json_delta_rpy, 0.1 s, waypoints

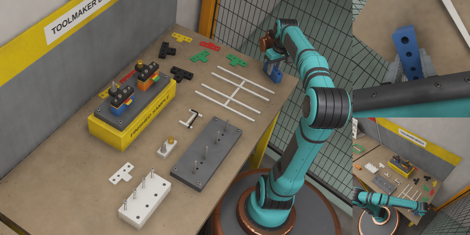R 250 -430 33, 0 1 -100, 62 78 1, 31. Camera 147 1043 1292, 22 -62 -76, -91 -41 7

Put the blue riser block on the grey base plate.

{"arm": {"position": {"x": -0.3, "y": -0.3, "z": 10.5}, "grip": 0.00}}
